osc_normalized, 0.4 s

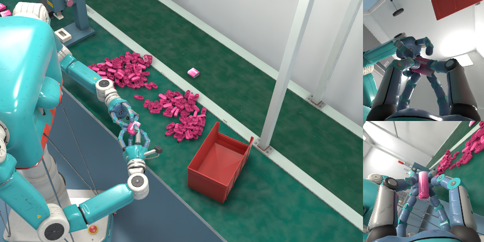R 387 13 150, -16 98 7, -33 1 -95, 42, tips 0 -27 123, 27 0 123, 0 28 123, -28 0 123. L 374 47 150, 54 -84 10, 81 49 -32, 21, tips 0 18 122, 17 0 122, 0 -17 122, -18 0 122. Camera 539 -938 1376, 1 64 -77, 100 2 3

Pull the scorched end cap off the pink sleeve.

[-0.044, 0.012, -0.018, 0.002, -0.005, 0.044, 0.32, 0.000, -0.007, 0.001, 0.000, 0.000, 0.000, 0.000, 0.000, 0.000, 0.000, 0.000, 0.000, 0.008, 0.004, 0.005, 0.062, 0.021, -0.144, 0.90, 0.000, 0.000, 0.000, 0.000, 0.000, 0.000, 0.000, 0.000, 0.000, 0.000, 0.000, 0.000]
